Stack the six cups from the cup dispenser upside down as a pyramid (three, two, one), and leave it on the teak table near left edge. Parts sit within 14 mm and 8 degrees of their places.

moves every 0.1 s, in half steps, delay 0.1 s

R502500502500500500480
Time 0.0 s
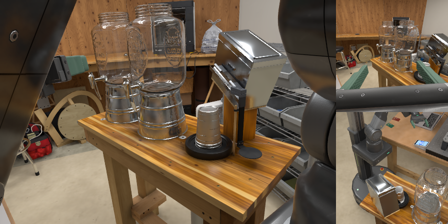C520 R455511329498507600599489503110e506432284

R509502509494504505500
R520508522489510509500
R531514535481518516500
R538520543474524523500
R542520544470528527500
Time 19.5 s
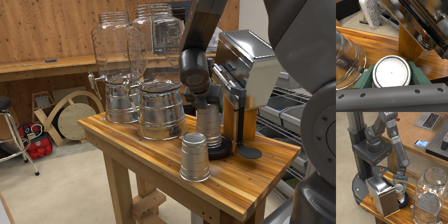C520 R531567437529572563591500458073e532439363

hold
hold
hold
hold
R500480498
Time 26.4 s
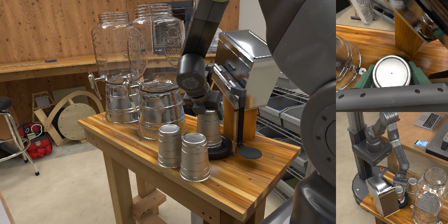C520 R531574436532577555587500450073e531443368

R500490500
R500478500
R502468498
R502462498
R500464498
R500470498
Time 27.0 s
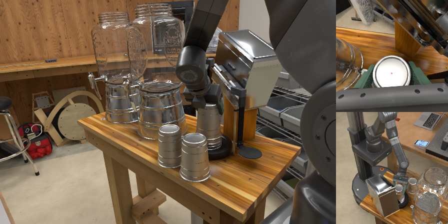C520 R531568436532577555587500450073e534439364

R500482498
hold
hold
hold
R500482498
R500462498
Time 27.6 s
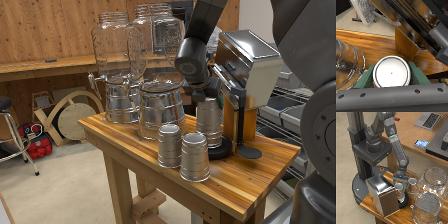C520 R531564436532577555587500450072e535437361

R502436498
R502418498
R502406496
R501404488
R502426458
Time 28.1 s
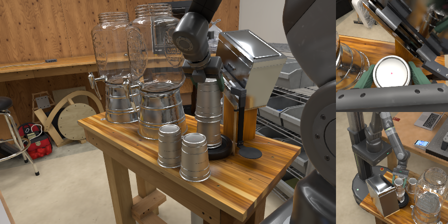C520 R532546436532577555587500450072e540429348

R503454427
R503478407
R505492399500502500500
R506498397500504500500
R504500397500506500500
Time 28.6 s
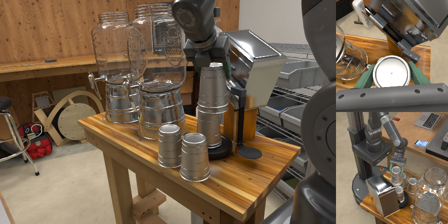C520 R532534417532577556587500450072e545421327

R504508397500506500500
R505518401500506500500
R506538411498506500500
R505560423
R503580445498504500500
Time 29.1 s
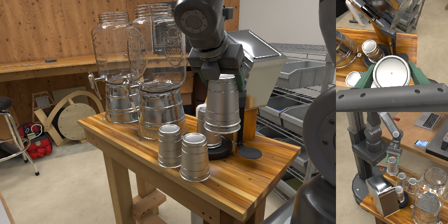C520 R534539389535577554584501446072e549419313

R501592466500504500500
R498598484500504500500
R499596494
R500590498
R500578498
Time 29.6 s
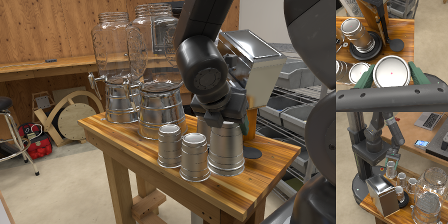C520 R534563381536577553582500443072e530426336

R500562498
R500548498
R502534498
R502524498
R502520498
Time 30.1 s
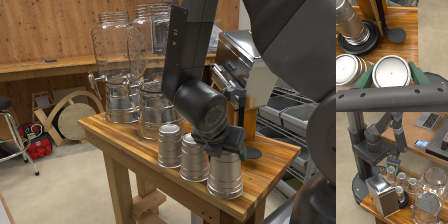C520 R534579381536577553582500443074e512440353

R500516500
R500510500498500500505
hold
R502502500500500500500
hold
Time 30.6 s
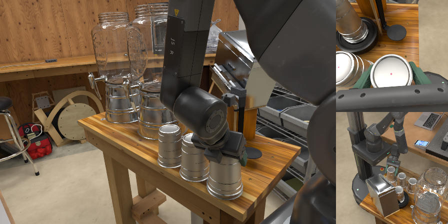C520 R534582381536577553582500443075e509443355

hold
hold
R500500500
hold
R500500502
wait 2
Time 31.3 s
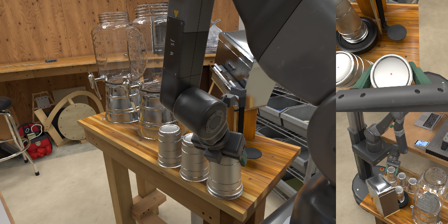C520 R534583381536577553582500443075e509443355

hold
R500502500500500500510
R500502500500500500508
hold
R502500500
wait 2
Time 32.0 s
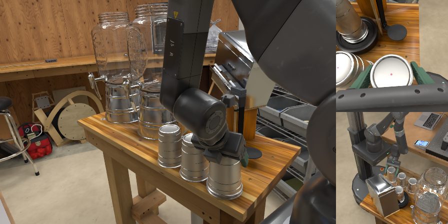C520 R534583381536577553582500443083e509443356

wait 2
R500496498
R500492498
R500488498
R500486498
R500488498
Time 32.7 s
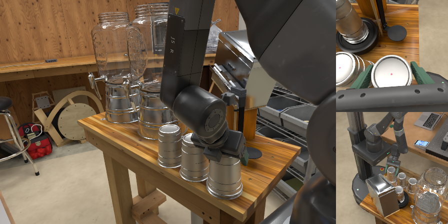C520 R534581381536577553582500443083e510442354

hold
hold
R502500498
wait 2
R500498498
R500496498500500500488
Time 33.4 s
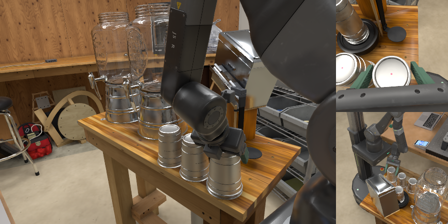C520 R534580381536577553582500443083e512440353

R500498498
hold
hold
hold
hold
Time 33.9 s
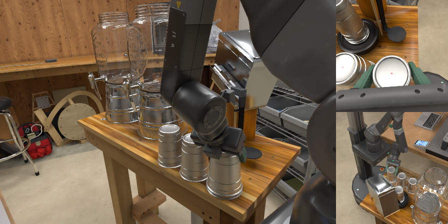C520 R534580381537577552582500443073e512440353

R500496498
R500492498500500500497
R502486500
R502482500
R502478498
R502472498
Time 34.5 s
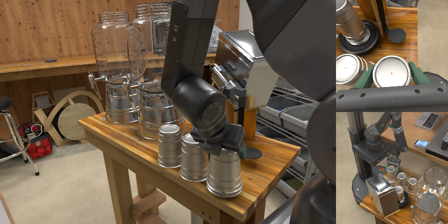C520 R533578381537577552582500443073e514438350

R502468500
R502470500
R500478498
R500490498
hold
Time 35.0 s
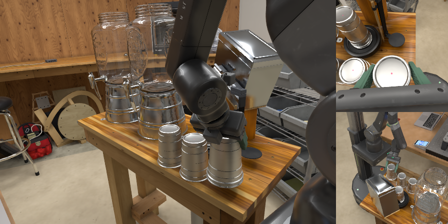C520 R533570381537577552582500443073e522431343

hold
R500482500
R500460500
R502436498
R502420500
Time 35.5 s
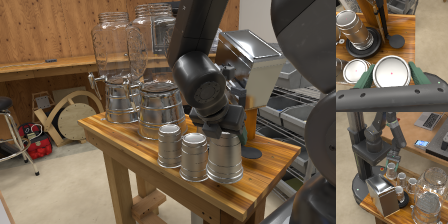C520 R533566381537577552582500443073e527428338

R503410506
R502408516
R499414534500498500500
R497426553500496500500
R497446573502496500500
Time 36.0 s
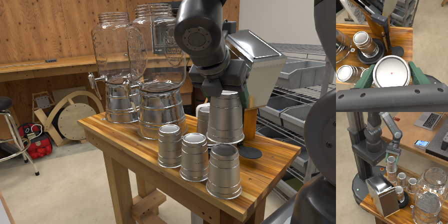C520 R534542384536577553583500444072e547419314

R498464585502496500500
R497482593500494500500
R495492595500494500500
R495498595502494500500
R497500595502494500500
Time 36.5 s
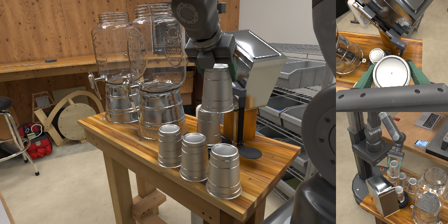C520 R533533408534577554585500447072e547420320

R497500595
R497504593502498500500
R497524577502498500500
R497548555
R498570526
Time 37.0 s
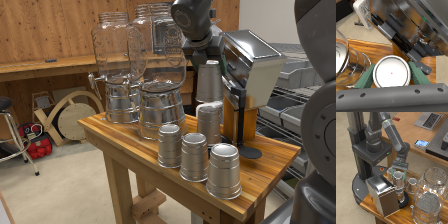C520 R532536433532577555587500450072e543425339

R499580506
R498578496
R500570496
R500562496
R500552496
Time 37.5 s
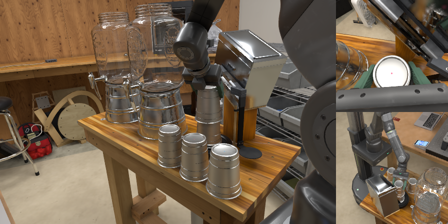C520 R532556437532577556587500450072e537434356

R500542496
R502532498
R500524498
R500516498
hold
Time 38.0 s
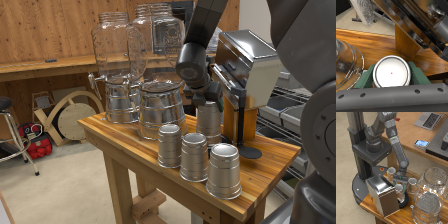C520 R532567437532577556587500450072e534439364

R500500498
hold
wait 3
R502498496
R502496496
hold
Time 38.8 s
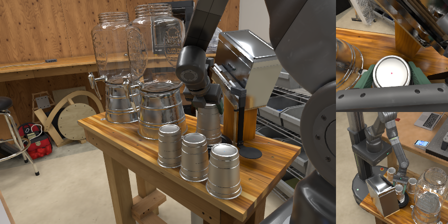C520 R532568436532577556587500450072e533440364

hold
hold
R500488498
R500478498
R500468498
R500464498
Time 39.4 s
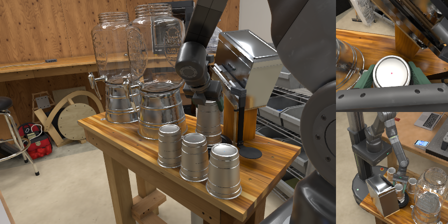C520 R531566436532577556587500450072e534438363

R502464498
R502470498
R500482498
hold
hold
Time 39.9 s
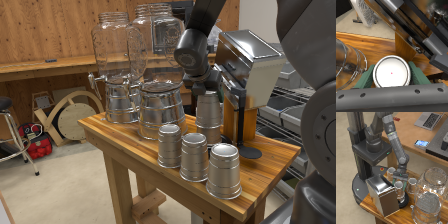C520 R531558436532577556587500450072e537435357

R502480498
R502458498
R500430498
R499410494
R498406476500496500500
R491416453500494500500
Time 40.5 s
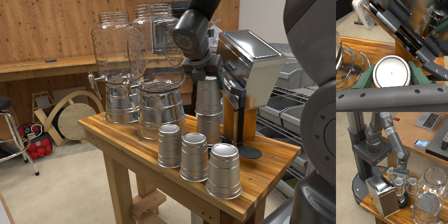C520 R532544436532577556587500450072e541429347

R485446425500486500500
R481476405500478500500
R480494395500472500500
R480504393500470500500
R480518395500472500500
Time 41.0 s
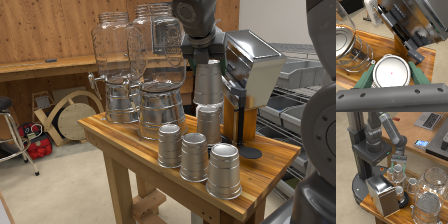C520 R527532415523576560594500465072e547420322

R481532403498476500500
R485550425498484500500
R491564449
R493562473498498500500
R497552488
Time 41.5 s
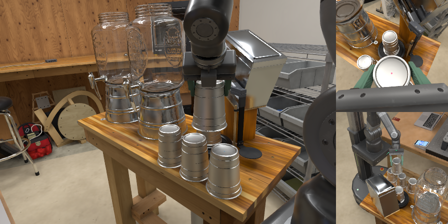C520 R523542392511576563598500483072e548419314

R499538494
R500528498
R502518498
R502512498
hold
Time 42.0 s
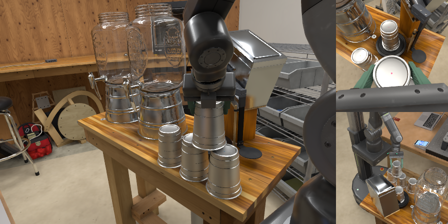C520 R523552391511577563599500483072e541421324

R500502500
hold
hold
R500500500500500500510
hold
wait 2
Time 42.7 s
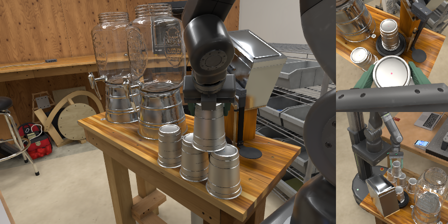C520 R523553391511577563599500483078e541421324

R500500500
hold
R500490500
R500474502
R504458516500502500500
R508446537500504500500
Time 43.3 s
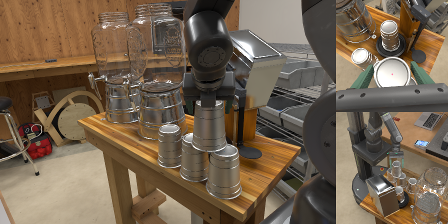C520 R523551391511577563599500483082e543421322

R510458563498510502500
R514490585498518502500
R515522595498522500500
R515540591496526500500
R514546583496526500500
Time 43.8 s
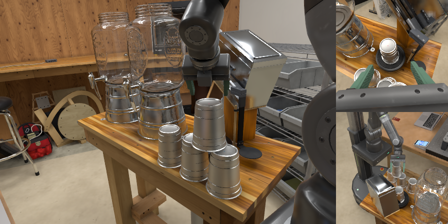C520 R526545409518578560596500471082e544422329

R513546575498522500500
R512542565500518502500
R509536553500514502500
R506528538500508500500
R504518524500504500500
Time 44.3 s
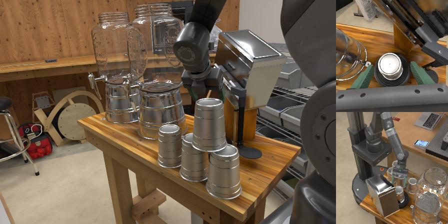C520 R529557430528580553588500452082e538432352

R503508514500502500500
hold
hold
R500498498
hold
R500506500500500500507
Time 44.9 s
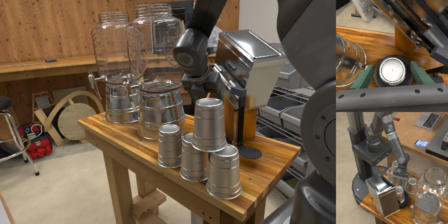C520 R530560433530580552587500451082e537434357

R502518502
R502530504
R505540506
R505542506
R504536504
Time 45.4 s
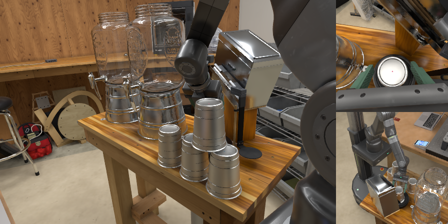C520 R531568435530580552587500451082e535438362

R502528502
R502520502
R502510500502500500493
hold
R500500498
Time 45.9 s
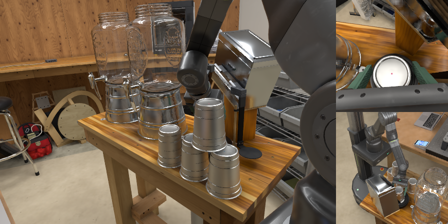C520 R531574436530580552587500451089e534442368

hold
R500498498500500500488
hold
hold
hold
R500494498
